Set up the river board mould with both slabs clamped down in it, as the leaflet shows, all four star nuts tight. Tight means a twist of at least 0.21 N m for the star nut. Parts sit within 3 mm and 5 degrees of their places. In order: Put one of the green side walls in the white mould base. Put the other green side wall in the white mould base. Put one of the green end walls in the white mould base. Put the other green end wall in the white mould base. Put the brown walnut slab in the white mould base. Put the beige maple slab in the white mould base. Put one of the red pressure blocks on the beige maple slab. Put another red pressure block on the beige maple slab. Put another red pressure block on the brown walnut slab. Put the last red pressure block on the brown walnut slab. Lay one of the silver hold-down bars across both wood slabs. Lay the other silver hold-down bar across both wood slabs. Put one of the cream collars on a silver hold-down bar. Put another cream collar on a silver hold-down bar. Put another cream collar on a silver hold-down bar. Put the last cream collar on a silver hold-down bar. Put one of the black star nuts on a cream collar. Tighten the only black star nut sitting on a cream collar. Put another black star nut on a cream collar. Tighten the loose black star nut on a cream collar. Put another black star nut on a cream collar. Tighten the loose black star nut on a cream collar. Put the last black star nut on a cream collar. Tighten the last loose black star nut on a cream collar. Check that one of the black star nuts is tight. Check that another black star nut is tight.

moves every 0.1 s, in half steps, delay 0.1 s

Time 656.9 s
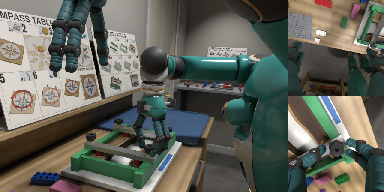C511 R507564404500600500573500432039t500472646i512528647m488528646e528515475 L477505352500600500521500598126t500575645i512426647m488426647e526481307

R501500497500396500500
R502500499500396500500
R502500499500394500500
R500500500500394500500
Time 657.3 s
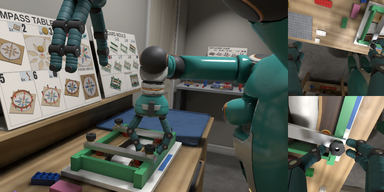C511 R507564404500600500600500505039t500472646i512528647m488528646e528514475 L477505352500600500521500598126t500575645i512426647m488426647e526481307

R500500500500406500500e499492498
R502500499500424500500
R500500500501450502500
R500500500501480502500
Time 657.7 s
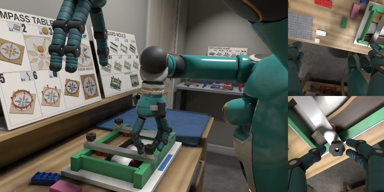C511 R507564404500600500577500564039t500472646i512528647m488528646e528513475 L477505352500600500521500598126t500575645i512426647m488426647e526481307

R500500500500496500500
hold
hold
Rt500505500i500494500m500496500
hold
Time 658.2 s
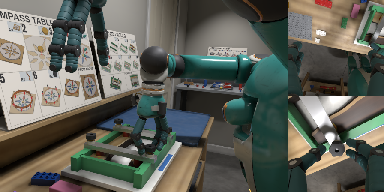C511 R507564404500600500574500568039t500472646i512528647m488528646e528513475 L477505352500600500521500598126t500575645i512426647m488426647e526481307

Rt500505500m500496500
Rt500505500i500494500m500496500
Rt500505500i500494500m500496500
Rt500505500i500494500m500496500
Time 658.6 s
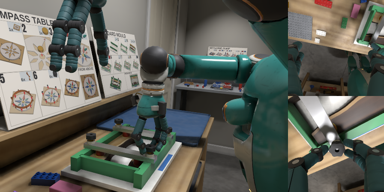C511 R507564404500600500574500567029t500477646i512522647m488523646e528513475 L477505352500600500521500598126t500575645i512426647m488426647e526481307

Rt500500499i500500499m500496501
Rt500504498i500496498m500498499
Rt500512495i500490496m500493497
Rt500518493i500485495m500488495
Rt500514495i500488496m500491497
hold
Ri500489497
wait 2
R500500500500524500500
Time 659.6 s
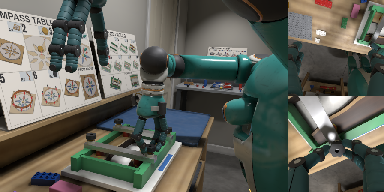C511 R507565404500600500574500567023t500480645i512519647m488520646e528513475 L477505352500600500521500598126t500575645i512426647m488426647e526481307

R500500500500552500500
R500498500500578500500
R500498500500596500500
R499500498500606500500e500498500
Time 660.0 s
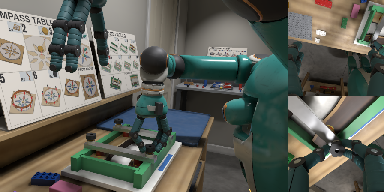C511 R507564404500600500593500537023t500480645i512519647m488520646e528514475 L477505352500600500521500598126t500575645i512426647m488426647e526481307

R499500498500606500500t500515494i500487495m500488496
R499498498498606501500t500517494i500485495m500487496
R499498498498606501500t500518493i500484494m500486495
R499498498500606500500
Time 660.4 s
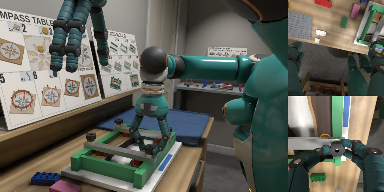C511 R507565404500600500591500458022t500480645i512519647m488520646e528514475 L477505352500600500521500598126t500575645i512426647m488426647e526481307

R499498498500608500500e499496498
R499498498501608502500
R497498499501606502500
R496498497498606501500
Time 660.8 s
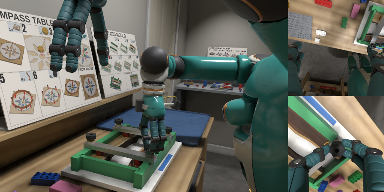C511 R508565405500600500532500405022t500481645i512519646m488520646e528514476 L477505352500600500521500598126t500575645i512426647m488426647e526481307

R496498497498606501500
R496498497498608501500e500498500
R497498499500608500500
R497498499501606502500
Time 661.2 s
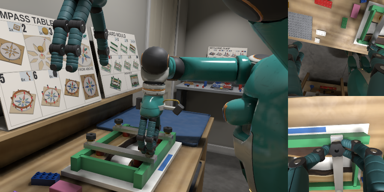C511 R508565404500600500454500411022t500480645i512518646m488519646e528515475 L477505352500600500521500598126t500575645i512426647m488426647e526481307

R497498499501606502500
R496498500498606501500
R496498500498604501500
R496498502501586502500e500496500
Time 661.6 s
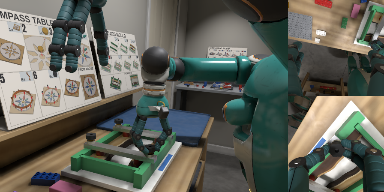C511 R508565404500600500404500472022t500480645i512518646m488519646e528517475 L477505352500600500521500598126t500575645i512426647m488426647e526481307

R496498502501566502500
R496498502500550500500
R496498502500538500500
R496498502500532500500
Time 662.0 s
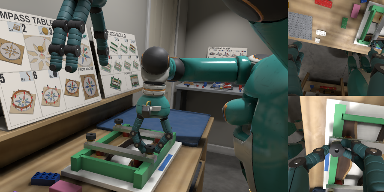C511 R508565404500600500403500525022t500480645i512518646m488520646e528517475 L477505351500600500521500598126t500575645i512426647m488426647e526481307

R496498502500532500500
R496498502501532502500t500519492i500486495
R497498504501532502500
R499498503500532500500
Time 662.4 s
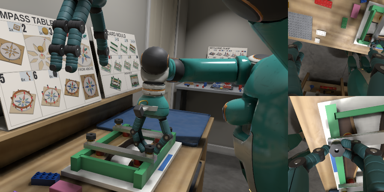C511 R508565404500600500413500548022t500480645i512518646m488520646e528517475 L477505352500600500521500598126t500575645i512426647m488426647e526481307

R499498503500532500500
R499498503500532500500
R499498503500532500500
R499498503500530500500e500494500
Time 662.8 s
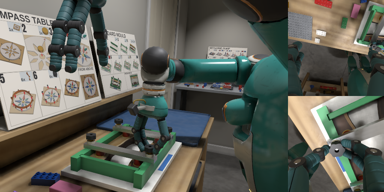C511 R508565404500600500427500568022t500480645i512518646m488520646e528518475 L477505351500600500521500598126t500575645i512426647m488426647e526481307

R499498503501530502500
R499498503501532502500
R499498503502532499500
R499498503502532499500
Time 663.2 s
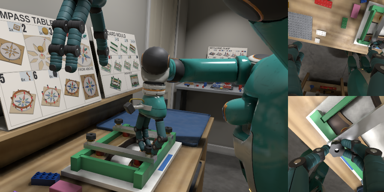C511 R508565404499600500445500584022t500480645i512518646m488520646e528517475 L477505351500600500521500598126t500575645i512426647m488426647e526481307

R499498503500532500500
R501498502500532500500
R501498502500532500500
R501498502500532500500
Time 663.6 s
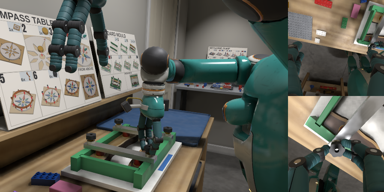C511 R507565404500600500468500595022t500480645i512518646m488520646e528518475 L477505352500600500521500598126t500575645i512426647m488426647e526481307

R501498502500528500500
R500498500500518500500
hold
hold
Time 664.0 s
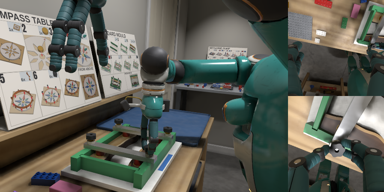C511 R507565404500600500487500599022t500480645i512518646m488520646e528519475 L477505352500600500521500598126t500575645i512426647m488426647e526481307

hold
hold
hold
R503496501
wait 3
Rt500510497i500493498m500493498
Rt500501500i500499500m500499500
Rt500498500i500501500m500502500
Rt500497500i500503500m500503500
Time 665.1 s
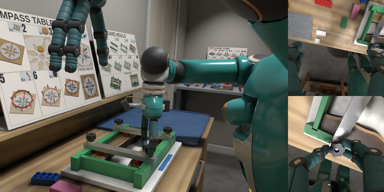C511 R507565404500600500487500599023t500480646i512519647m488520646e528519475 L476505352500600500521500598126t500575645i512426647m488426647e526481307

Rt500497499i500503499m500504499
Rt500494499i500507499m500506500
Rt500495500i500507500
Ri500505500
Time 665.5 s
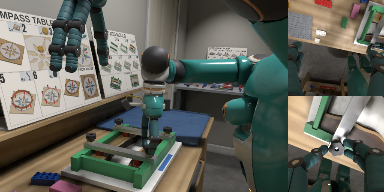C511 R508564404500600500487500599031t500476645i512523646m488524646e528518475 L477505352500600500521500598126t500575645i512426647m488426647e526481307

hold
hold
R500500500500488500500
R500500500500468500500
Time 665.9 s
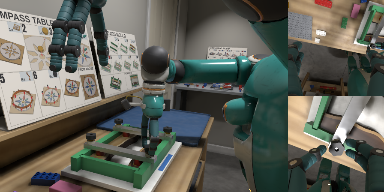C511 R508564404500600500486500599038t500472645i512527647m488527646e528519475 L477505352500600500521500598126t500575645i512426647m488426647e526481307

R500500500500444500500
R499500503500424500500e499488503
R499500503500412500500
R500500500500408500500
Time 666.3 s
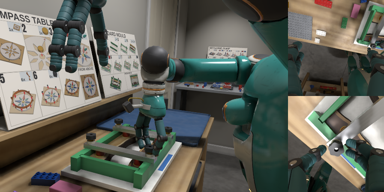C511 R508564404500600500442500582038t500472645i512527646m488527646e528517475 L477505352500600500521500598126t500575645i512426647m488426647e526481307

R502500499500406500500
R500498500500408500500
R498498501500408500500
R500500500500408500500
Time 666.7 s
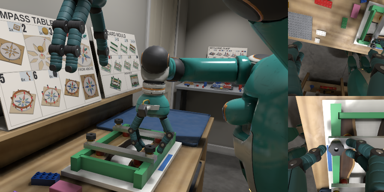C511 R508564404500600500403500524038t500472645i512527646m488527646e528517475 L477505352500600500521500598126t500575645i512426647m488426647e526481307

R500500500500408500500
R500500500500408500500
R498500501500416500500e499490503
R500500500500432500500
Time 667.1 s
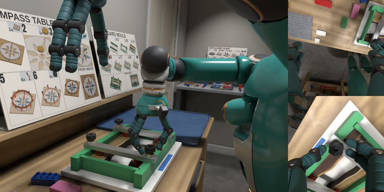C511 R508564404500600500410500456038t500472645i512527646m488527646e528516475 L477505352500600500521500598126t500575645i512426647m488426647e526481307

R500500500500458500500
R500500500500482500500
hold
hold
